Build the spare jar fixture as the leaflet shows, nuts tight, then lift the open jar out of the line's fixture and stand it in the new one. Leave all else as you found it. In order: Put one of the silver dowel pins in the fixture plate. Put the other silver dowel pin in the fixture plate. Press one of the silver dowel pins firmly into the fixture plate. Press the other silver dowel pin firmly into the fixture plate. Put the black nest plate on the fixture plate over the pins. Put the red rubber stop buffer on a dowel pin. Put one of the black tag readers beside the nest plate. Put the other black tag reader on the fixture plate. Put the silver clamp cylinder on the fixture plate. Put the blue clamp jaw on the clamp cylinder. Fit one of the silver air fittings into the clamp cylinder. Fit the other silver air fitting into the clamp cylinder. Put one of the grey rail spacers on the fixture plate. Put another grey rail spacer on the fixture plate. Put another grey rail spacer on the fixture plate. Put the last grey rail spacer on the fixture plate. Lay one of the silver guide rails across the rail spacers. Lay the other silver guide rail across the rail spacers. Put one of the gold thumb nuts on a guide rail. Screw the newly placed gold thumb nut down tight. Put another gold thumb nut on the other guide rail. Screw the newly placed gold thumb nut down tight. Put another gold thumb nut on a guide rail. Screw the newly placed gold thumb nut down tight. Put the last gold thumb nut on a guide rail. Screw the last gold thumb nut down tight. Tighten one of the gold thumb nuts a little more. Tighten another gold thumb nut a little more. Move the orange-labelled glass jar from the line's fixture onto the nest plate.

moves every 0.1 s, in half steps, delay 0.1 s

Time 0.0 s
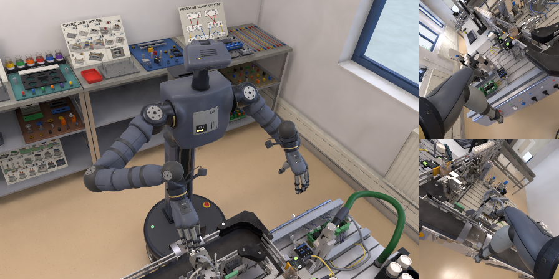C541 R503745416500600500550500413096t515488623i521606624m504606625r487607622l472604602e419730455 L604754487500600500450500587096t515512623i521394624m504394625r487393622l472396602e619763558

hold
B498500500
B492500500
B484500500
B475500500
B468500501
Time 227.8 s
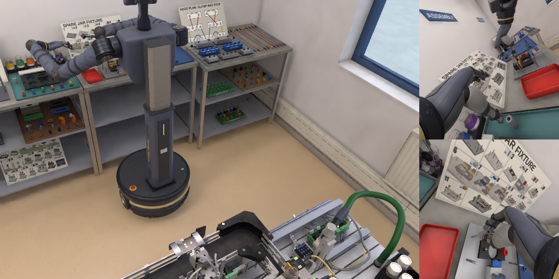C541 R339779776502600498471502596007t515535624i523557625m506557626r490543556l478542551e418722788 L287775760533586538444550434096t515512623i521394624m504394625r487393622l472396602e310760675

R500506500
R500508500
R500508500
R501510498
R501512498
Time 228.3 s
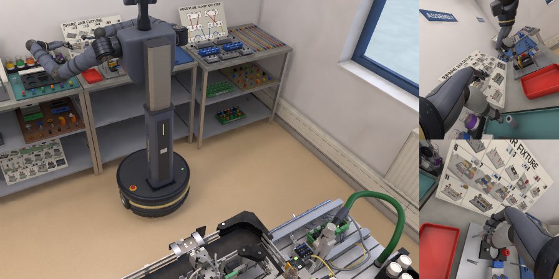C541 R339782776502600498471502596007t515535624i523557625m506557626r490543556l478542551e418723788 L287775760533586538444550434096t515512623i521394624m504394625r487393622l472396602e310760675

R502510501
R502510501i500496499
R500510500e500516497
R498510499
R500508500e501522498
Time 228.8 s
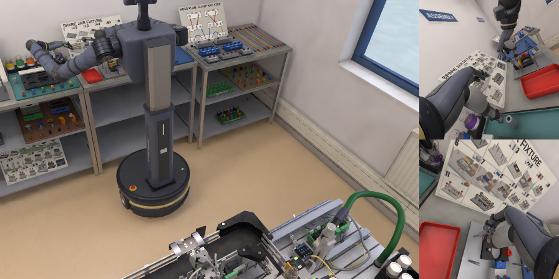C541 R338785776502600498471503596007t515535624i524557625m506557626r490543556l478542551e418726787 L287775760533586538444550434096t515512623i521394624m504394625r487393622l472396602e310760675

R502510501
R502510501
R500510500
R500512500
R500512500
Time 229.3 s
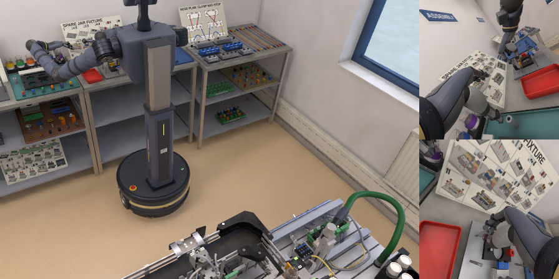C541 R339788776502600498471502596007t515535624i524557625m506557626r490543556l478542551e419730787 L287775760533586538444550434096t515512623i521394624m504394625r487393622l472396602e310761675

R500512500
R500512500
R500512500
R500510500
R500510500
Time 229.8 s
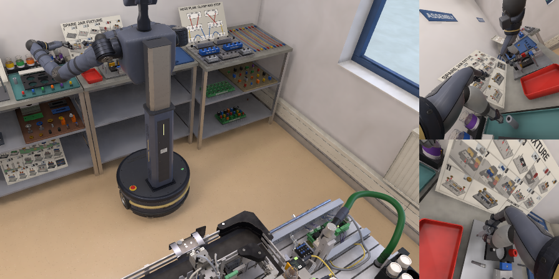C541 R339791776502600498471502596007t515535624i524557625m506557626r490543556l478542551e418731786 L287775760533586538444550434096t515512623i521394624m504394625r487393622l472396602e310761675

R501510498
R503510500
R502510501
R499510502
R500512500
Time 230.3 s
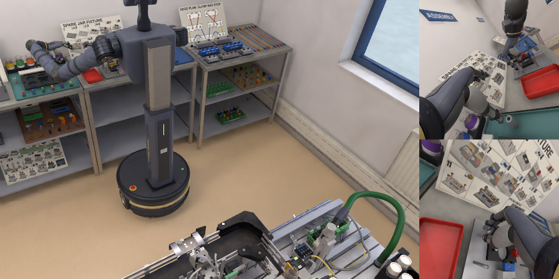C541 R339794776502600498471502596007t515535625i524557625m506557626r490543556l478542551e418732786 L287775760533586538444550434096t515512623i521394624m504394625r487393622l472396602e310761675

R500512500t501511497
R499510502
R500508500
R500510500e503514497
R500510500
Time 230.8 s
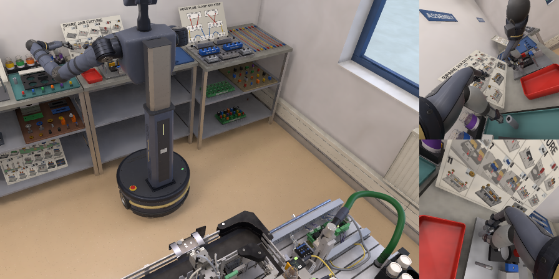C541 R339797776502600498471502596007t515535625i524557625m506557625r490543556l478542551e419735785 L287775760533586538444550434096t515512623i521394624m504394625r487393622l472396602e310761675

R502508501e504516495
R500500500e500500500
hold
hold
hold
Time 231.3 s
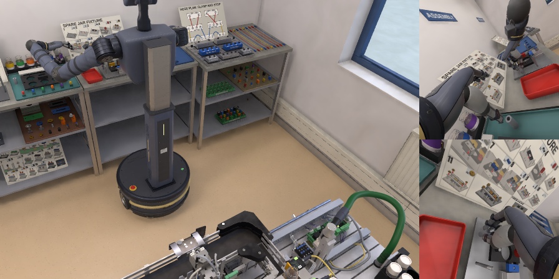C541 R339797776502600498471502596007t516535625i524557625m506557625r490543556l478542551e419735785 L287775760533586538444550434096t515512623i521394624m504394625r487393622l472396602e310761675

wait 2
Rt501507498i499498499m500497499
Rt500501500i500499500m500499500
Rt500499500i500501500m500501500
Rt500497500i500503500m500503500
Rt500496500i500504500m500504500
Rt500494500i500507500m500507500r500499501l500499501
Rt500492500i500509500m500509500r500499502
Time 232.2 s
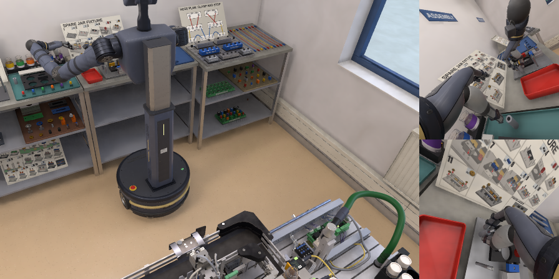C541 R338797776502600498471502596016t515530625i524561625m506562626r490543556l478542551e419735785 L287775760533586538444550434096t515512623i521394624m504394625r487393622l472396602e310761675

Rt500495499r500498506l501498505
Rr500499504l500499504
Rr500499503l501499506
Ri499500500r500498503
Rr500498503l501499503
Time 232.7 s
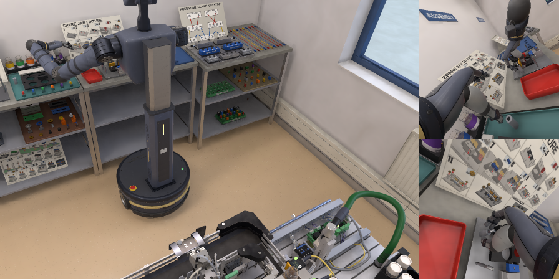C541 R338797776502600498471502596028t516526624i524568625m506569626r490540561l479540557e419735785 L287775760533586538444550434096t515512623i521394624m504394625r487393622l472396602e310761675

Rr500499503l500500502
Rr500500502l500500501
Rl500500501
R502494501r500501501
R502478501r500501501
R502458501r500501501
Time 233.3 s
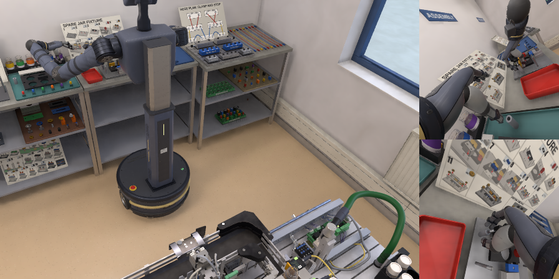C541 R339795776502600498471502596028t515526624i523568625m506569626r490540565l479539560e419734786 L287775760533586538444550434096t515512623i521394624m504394625r487393622l472396602e310761675

R501438498
R506430502
R520442514500502500500
R537460527500504500500
R554480541500504500500
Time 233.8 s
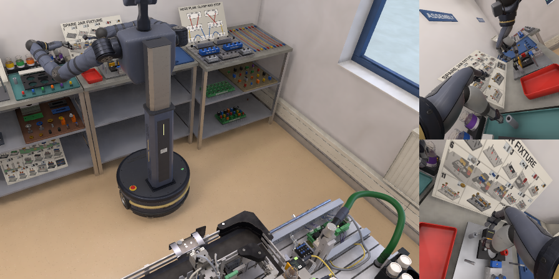C541 R343779779501600498472502596028t516526624i523568625m506569626r490540566l479539560e423726791 L287775759533586538444550434096t515512623i521394624m504394625r487393622l472396602e310761675

R567494551500504500500
R571500555500504500500e571504542
R571498552500504500500
R569498548501504498500
R568500547501506498500
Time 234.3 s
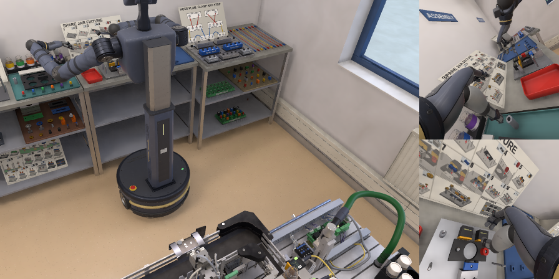C541 R362778793501600499476501597028t516526624i523568625m506569626r490540566l479539560e442725802 L287775760533586538444550434096t515512623i521394624m504394625r487393622l472396602e310761675

R568500547500506500500
R568502550500504500500
R567504551500504500500
R567504551500504500500
R567502551500504500500
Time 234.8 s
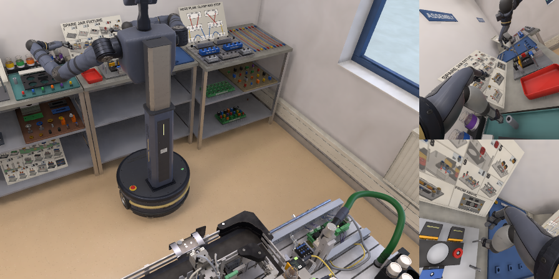C541 R381779807500600499480501598028t516526624i523568625m506569626r490540566l479539560e463723808 L287775760533586538444550434096t515512623i521394624m504394625r487393622l472396602e310761675

R568500552502506501500
R568498550502506501500
R565498547500504500500
R563500546500504500500
R565500547500506500500
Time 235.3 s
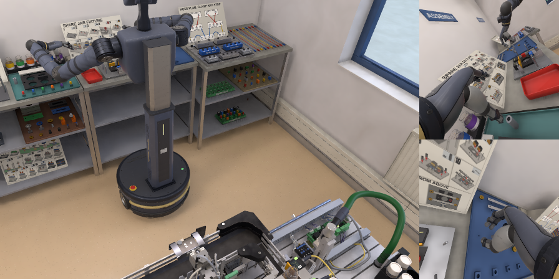C541 R399779821500600500485500599028t516526624i523568625m506569626r490540566l479539560e483722808 L287775760533586538444550434096t515512623i521394624m504394625r487393622l472396602e310761675

R568500550
R564506549500504500500
R554526544
R540546533
R522556518
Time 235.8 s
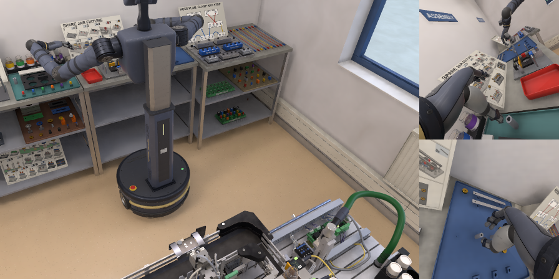C541 R415784833500600499488501599028t516526624i523568625m506569626r490540566l479539560e498722804 L287775760533586538444550434096t515512623i521394624m504394625r487393622l472396602e310761675

R508552506
R502538501
R500524497
R500512497
hold
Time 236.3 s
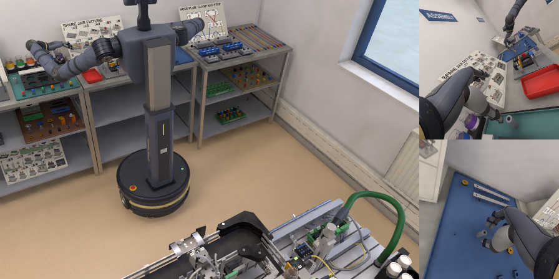C541 R416794833500600500488500599028t516526624i523568625m506569626r490540566l479539560e498726804 L287775760533586538444550434096t515512623i521394624m504394625r487393622l472396602e310761675

hold
R500502503
R502504504
R502508504
R502512504
R499514502
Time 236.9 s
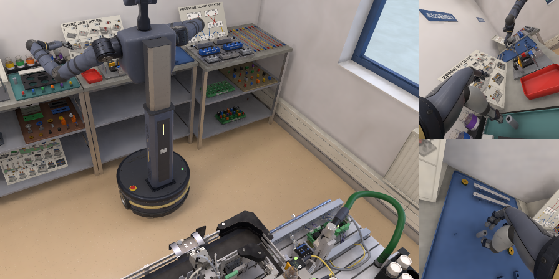C541 R416795834500600500488500599028t516526624i523568625m506569626r490540566l479539560e498727804 L287775760533586538444550434096t515512623i521394624m504394625r487393622l472396602e310761675

R500514500
R502512501501502498500
R502508501
R502506501
hold
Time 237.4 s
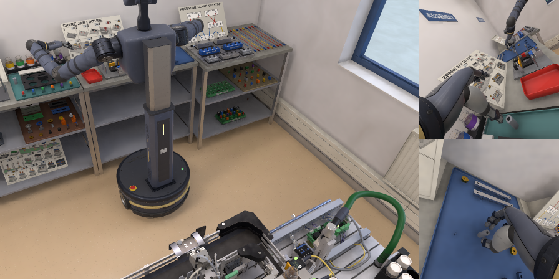C541 R416798835500600500489500599028t516526624i523568625m506569626r490540566l479539560e497728804 L287775760533586538444550434096t515512623i521394624m504394625r487393622l472396602e310761675

R501502498
hold
R500500500
hold
Rt499503500i500496500m500495499
Rm500494499
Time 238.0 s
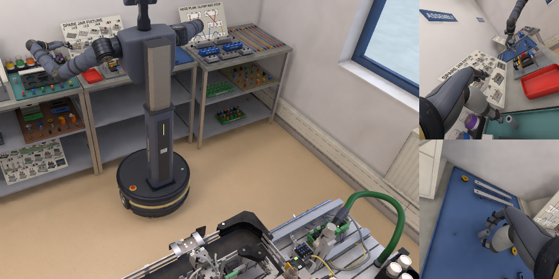C541 R416799835500600500489500599027t515526624i523567625m506568626r490540566l479539560e497728804 L287775760533586538444550434096t515512623i521394624m504394625r487393622l472396602e310761675

Rt500503500i500496500
Rt500503500i500495500m500495500
Rt500503500m500496500
Rt500503500i500495500m500496500
Rt500503500i500495500m500496500
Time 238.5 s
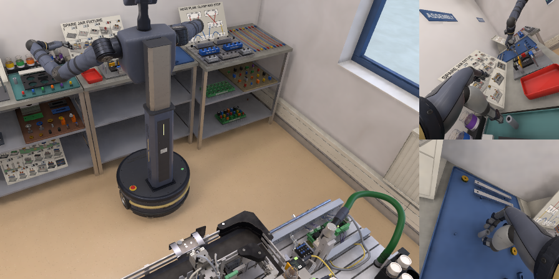C541 R416799835500600500489500599014t515531624i523560625m506560625r490540566l479539560e497728804 L287775760533586538444550434096t515512623i521394624m504394625r487393622l472396602e310761675

Rt500503500i500495500m500496500
Rt500503500i500495500m500496500
Rt500499500m500495500
Rt500503499i500498499m500499499
Rt501508498i499498499m500498499r500500498l500500498
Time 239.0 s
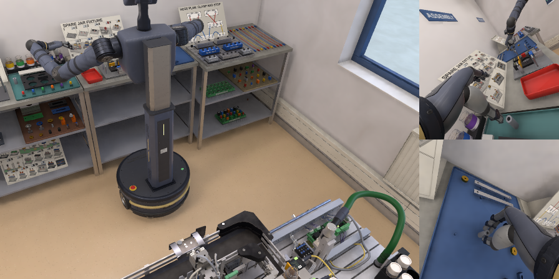C541 R416799835500600500489500599010t515531624i524555626m507555625r490540566l479539560e497728804 L287775760533586538444550434096t515512623i521394624m504394625r487393622l472396602e310761675

Rt501512496i499497498m499499498r500500497l501500497
Rt501510497m499497498
Rt501509498i499495498m499495498r500500497l501501497
Ri499494498m500495498r500500497
Rl500500498
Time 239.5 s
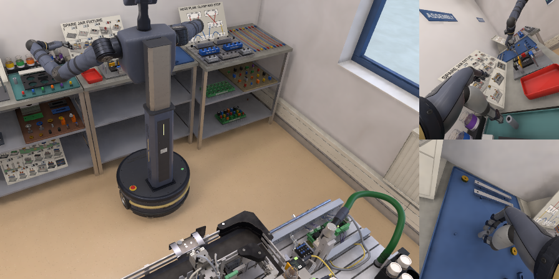C541 R416799835500600500489500599007t515534624i524556625m506556625r490540562l479540556e497728804 L287775760533586538444550434096t515512623i521394624m504394625r487393622l472396602e310761675

Rr500500497l500500498
hold
Rt500509497r500501497l500501498
hold
R500496500
R503484500r499501498l500501498
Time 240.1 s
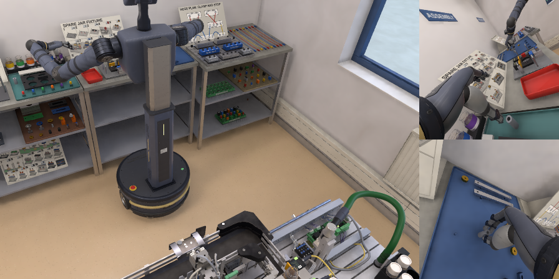C541 R416799835500600500489500599007t515534624i524556625m506556625r490541558l479541553e497728804 L287775760533586538444550434096t515512623i521394624m504394625r487393622l472396602e310761675

R503468500
R498446499
R493428492r500502499
R485424483
R479430472
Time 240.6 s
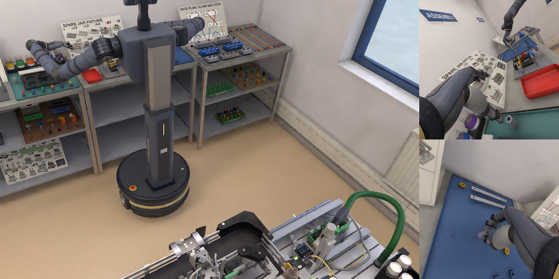C541 R416785834500600500489500599007t515534624i524556625m506556625r490542556l478542551e498723804 L287775760533586538444550434096t515512623i521394624m504394625r487393622l472396602e310761675

R468440464
R460450457
R454466452
R449482449
R446492443
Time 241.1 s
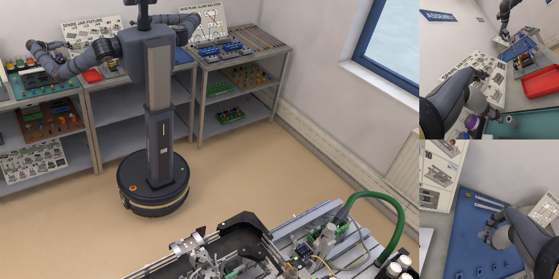C541 R405772822500600500489500599007t515534624i524556625m506556625r490543556l478542551e487719807 L287775760533586538444550434096t515512623i521394624m504394625r487393622l472396602e310761675

R442498441
R442498438499498502500
R443498436
R445498435
R445500435e415488493
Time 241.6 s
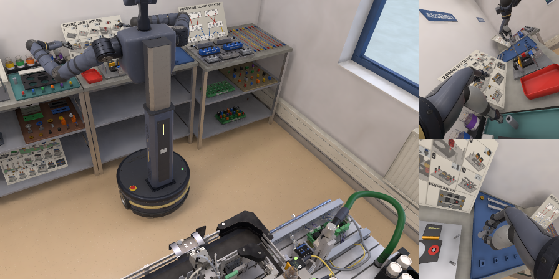C541 R389771805500600500488500599007t515534624i524556625m506556625r490543556l478542551e467721808 L287775760533586538444550434096t515512623i521394624m504394625r487393622l472396602e310761675

R445502438e419468492
R445502440e419462486
R447502442e420468482
R448502443e424470477 Le500498500
R447500442
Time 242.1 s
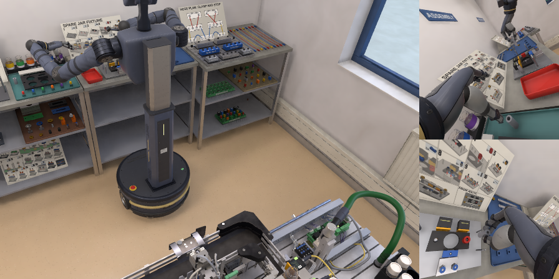C541 R374771788500600500488500599007t515534624i524556625m506556625r490543556l478542551e444712804 L287775760533586538444550434096t515512623i521394624m504394625r487393622l472396602e310761675

R444500439
R444500439
R444500442
R445502440
R447506442e438516455
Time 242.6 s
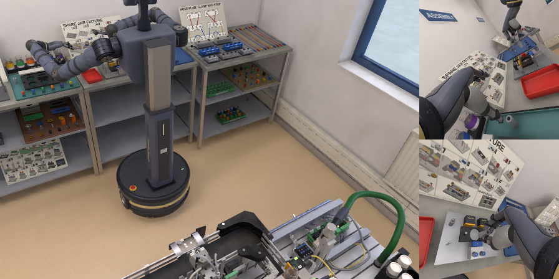C541 R358772772500600500488500599007t515534624i524556625m506556625r490543556l478542551e424713793 L287775760533586538444550434096t515512623i521394624m504394625r487393622l472396602e310761675

R455516454
R468526466 L500498500
R481524479
R489518488
R495510496
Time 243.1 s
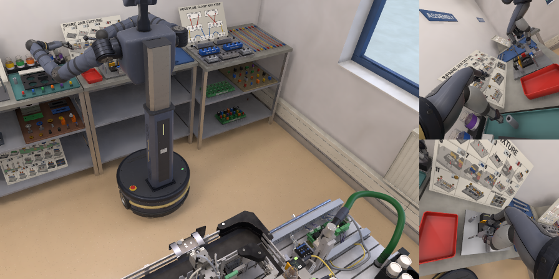C541 R349777762500600500488500599007t515534624i524556625m506556625r490543556l478542551e415717785 L287775760533586538444550434096t515512623i521394624m504394625r487393622l472396602e310761675

hold
R500500500
Re502506501
hold
hold
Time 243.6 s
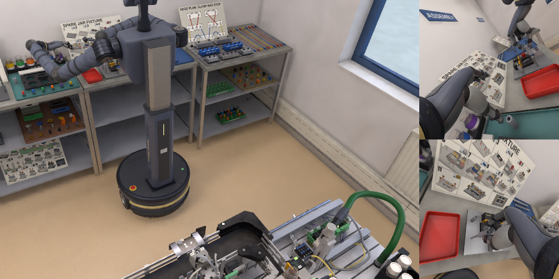C541 R348778762500600500488500599007t515534624i524556625m506556625r490543556l478542551e415718785 L287775760533586538444550434096t515512623i521394624m504394625r487393622l472396602e310762675

hold
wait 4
R501502498
R501504498
R501506498
R501506498
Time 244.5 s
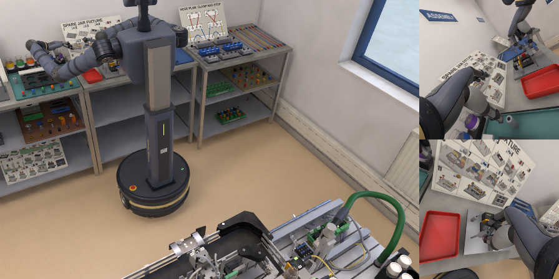C541 R348779761500600500488500599007t515534624i524556625m506556625r490543556l478542551e415719785 L287775760533586538444550434096t515512623i521394624m504394625r487393622l472396602e310762675

R501506498e500514497
R501506498
R501508498e501520498
R501510498
R500510500e501518498
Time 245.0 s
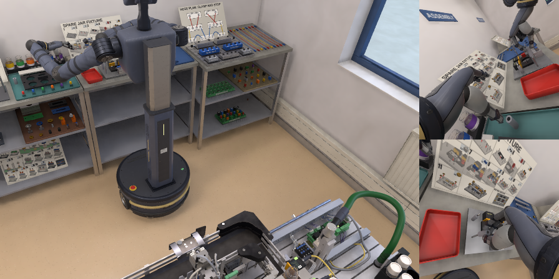C541 R348781761500600500488500599007t515534624i524556625m506556625r490543556l478542551e415723785 L287775760533586538444550434096t515512623i521394624m504394625r487393622l472396602e310761675

R498510499
R500510500
R500510500
R500512500
R500512500
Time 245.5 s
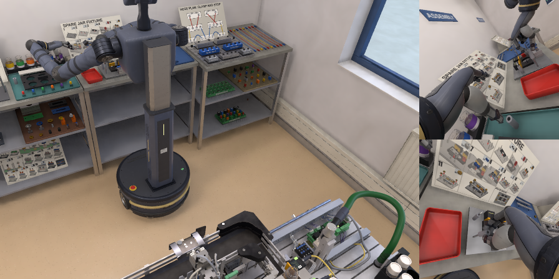C541 R348784761500600500488500599007t515534624i524556625m506556625r490543556l478542551e415725785 L287775760533586538444550434096t515512623i521394624m504394625r487393622l472396602e310760675

R501512498
R501510498
R501510498e501514498
R501512498
R501512498e503522497
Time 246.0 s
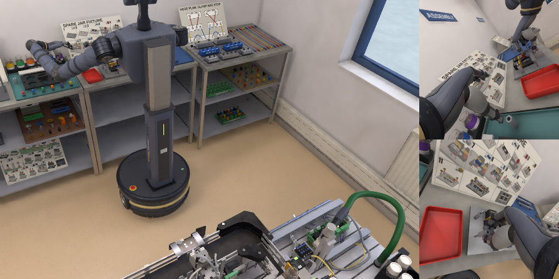C541 R348787761500600500488500599007t515534624i524556625m506556625r490543556l478542551e415728784 L287775760533586538444550434096t515512623i521394624m504394625r487393622l472396602e310761675

R501510498
R503510500e503518500
R503512500
R503512500
R501512498
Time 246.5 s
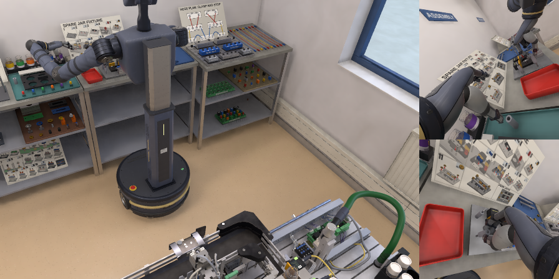C541 R348790761500600500488500599007t515534624i524556625m506556625r490543556l478542551e416732784 L287775760533586538444550434096t515512623i521394624m504394625r487393622l472396602e310761675

R501512498
R501510498
R501510498
R501510498
R501510498
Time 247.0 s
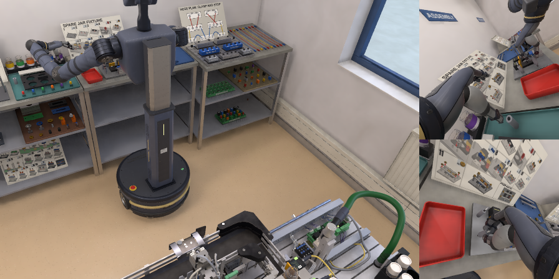C541 R348793761500600500488500599007t515534624i524556625m506556625r490543556l478542551e416733783 L287775760533586538444550434096t515512623i521394624m504394625r487393622l472396602e310761675

R501512498
R501512498e503514497
R500510500e504520495
R501510498e504522495
R501510498
